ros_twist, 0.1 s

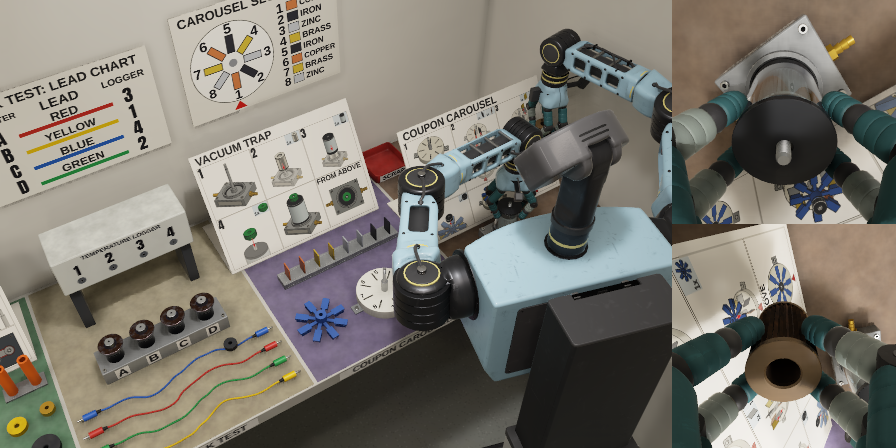R 595 -260 217, 0 1 -100, -100 -3 0, 20, tips 18 -19 130, 19 18 130, -19 19 130, -19 -20 130. L 465 -128 102, 0 0 -100, 33 94 0, 41, tips 19 29 131, 19 -29 131, -19 -29 131, -19 29 131. Base. Camera -628 509 1315, 69 -13 -71, -24 -97 -5

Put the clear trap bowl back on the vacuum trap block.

right_twist: {linear: {x: 0.000, y: 0.000, z: 0.000}, angular: {x: 0.00, y: 0.00, z: 0.00}}
right_gripper: {position: 0.006}
right_thumb: {thumb_x: 0.000, thumb_y: 0.000, thumb_z: 0.000}
right_index: {index_x: 0.000, index_y: 0.000, index_z: 0.000}
right_middle: {middle_x: 0.000, middle_y: 0.000, middle_z: 0.000}
right_ring: {ring_x: 0.000, ring_y: 0.000, ring_z: 0.000}
left_twist: {linear: {x: 0.000, y: 0.000, z: 0.000}, angular: {x: 0.00, y: 0.00, z: 0.00}}
left_gripper: {position: 0.027}
left_thumb: {thumb_x: 0.000, thumb_y: 0.000, thumb_z: 0.000}
left_index: {index_x: 0.000, index_y: 0.000, index_z: 0.000}
left_middle: {middle_x: 0.000, middle_y: 0.000, middle_z: 0.000}
left_ring: {ring_x: 0.000, ring_y: 0.000, ring_z: 0.000}
cmd_vel: {linear: {x: 0.000, y: 0.000}, angular: {z: 0.00}}
